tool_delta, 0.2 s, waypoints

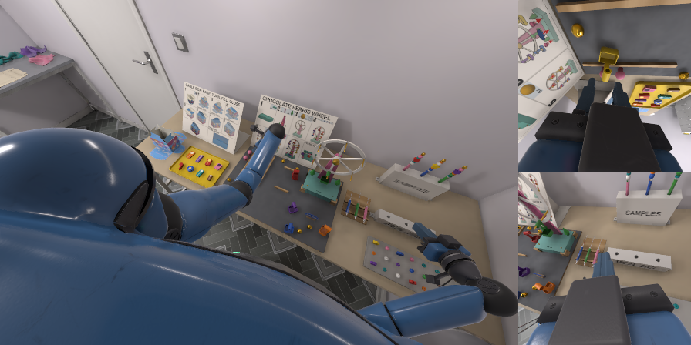R 553 607 167, 10 53 84, 99 0 -11, 0. L -9 716 619, -37 87 33, -66 0 -75, 34. Base. Camera 823, 0 84 55, 100 0 0

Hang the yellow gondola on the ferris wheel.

R500500500 L504501506500500501500 B500500500
